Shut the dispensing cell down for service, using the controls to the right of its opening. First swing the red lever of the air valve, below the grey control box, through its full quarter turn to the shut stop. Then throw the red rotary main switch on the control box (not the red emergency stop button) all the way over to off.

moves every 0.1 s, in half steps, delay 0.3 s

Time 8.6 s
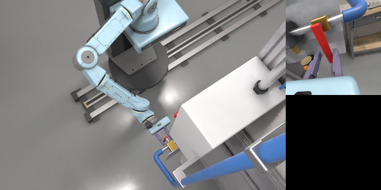C573 R525845304557500418418505443032e436807389

R516430566e497416524
R533428559e515414514
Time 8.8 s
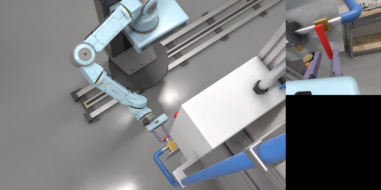C573 R521842309557500418418502443032e431802393

R541426552e526414512
R547424550e535414512
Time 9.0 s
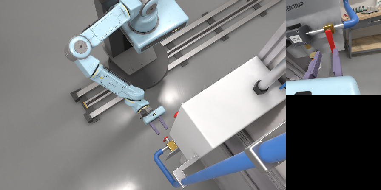C573 R520835317557500418418500443032e431793396

R548422548e539412514
R553424544e547412514
